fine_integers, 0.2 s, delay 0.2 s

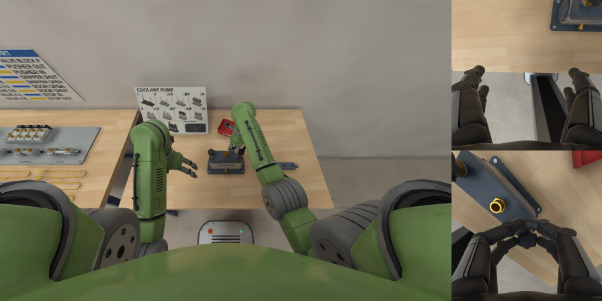R 485 -65 191, 0 0 -100, 75 -67 0, 0, tips 18 -10 142, 18 4 140, -18 24 146, -18 -23 146. L 334 200 262, 0 0 -100, 0 -100 0, 126, tips 18 74 147, 18 -74 147, -18 -74 147, -18 74 147. Base. Head 0 60. Camera 99 1 843, 50 0 -87, 0 -100 0
48461,-6466,19135,-28646,-12834,-21,0,1836,-992,14187,1842,364,14004,-1842,2356,14597,-1842,-2254,14611,33375,19977,26187,31415,-14,-20,12610,1842,7400,14657,1842,-7407,14654,-1842,-7407,14654,-1842,7407,14654,0,0,0,-12,10459

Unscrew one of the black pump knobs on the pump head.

47566,-6040,19392,-23885,-20347,-16,35,1886,-1041,14186,1842,461,14003,-1842,510,13897,-1842,-404,13911,33356,19960,26177,31418,-14,-7,12610,1842,7400,14657,1842,-7407,14654,-1842,-7407,14654,-1842,7407,14654,3,-6,1,1,10444
